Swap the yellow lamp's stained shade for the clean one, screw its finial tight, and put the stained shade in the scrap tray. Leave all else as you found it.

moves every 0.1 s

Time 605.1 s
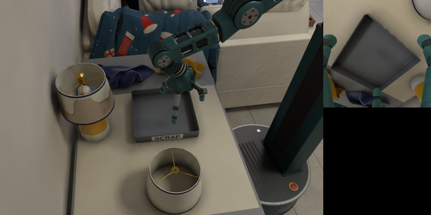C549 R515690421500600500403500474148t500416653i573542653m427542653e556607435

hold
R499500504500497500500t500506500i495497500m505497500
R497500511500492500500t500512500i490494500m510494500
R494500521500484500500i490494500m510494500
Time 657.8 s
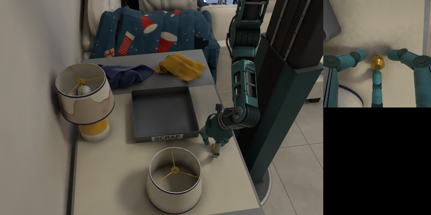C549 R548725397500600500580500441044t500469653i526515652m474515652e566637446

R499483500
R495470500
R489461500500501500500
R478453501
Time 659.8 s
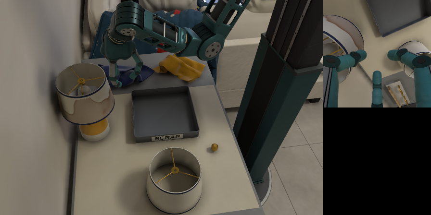C549 R466652416501600500566499425044t500470653i526515652m474515652e529627425

R438498514500505501500
R441503511500504501500
R446507509500503502500
R458508506500502502500
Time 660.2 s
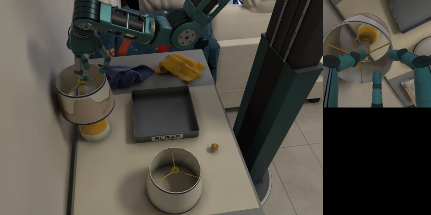C549 R442652421501600500562499421044t500470653i526515652m474515652e512615425

R471506502500502501500
R484503500
hold
hold
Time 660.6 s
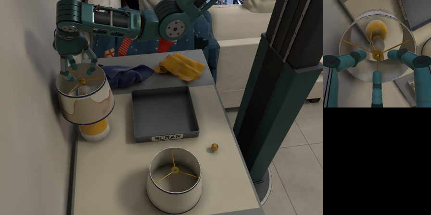C549 R433654422501600500560499420044t500470653i526515652m474515652e506610425

R501501499
hold
Rt500492502i507504502m493504502
Rt500468503i528516503m472516503
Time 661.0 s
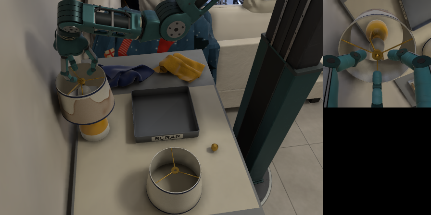C549 R434654422501600500560499420046t500468653i527516653m473516653e506610425

Rt500441494i552530495m448530495
Rt500438485i559534484m442533485
Rt500453481i545526481m455526481
Rt500475486
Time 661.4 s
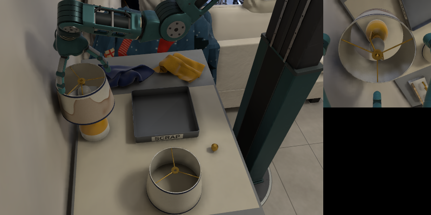C549 R434654422500600500560499420148t500403643i585549644m416549645e506610425

hold
hold
Rt500495495
hold
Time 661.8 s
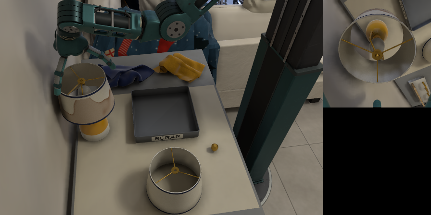C549 R433654422500600500560499420148t500392636i594554638m406554638e506610425

Rt500500499
hold
R500504499
R500511499
R500519499
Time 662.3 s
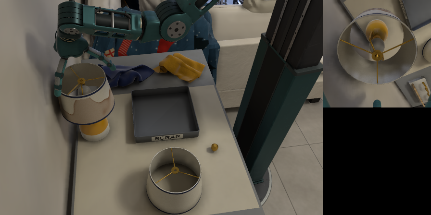C549 R433656422500600500560499420148t500392635i594554638m406554638e506610425

R501523499
R501522499500500501500
R500517499
R500510500
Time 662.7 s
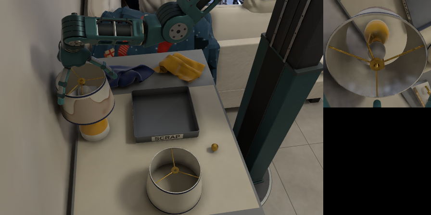C549 R434664421500600500560500420148t500392635i594554638m406554638e508612425

hold
hold
hold
Rt500504504i495497502m505497502
Rt500510509i490495507m510495507
